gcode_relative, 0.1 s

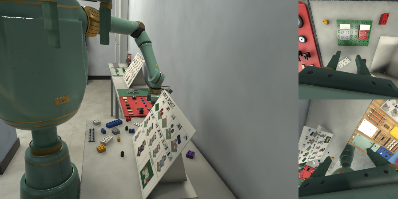R 451 -147 528, 0 0 -100, 0 -100 0, 110. L 227 517 85, 0 0 -100, 57 -82 0, 48. Base. Camera 797 -432 567, -51 79 -34, 83 55 6

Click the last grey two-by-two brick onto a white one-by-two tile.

T2 G91 G1 X-7.9 Y-14.8 Z-1.0 A0.1 B0.0 C-4.0 S47.6
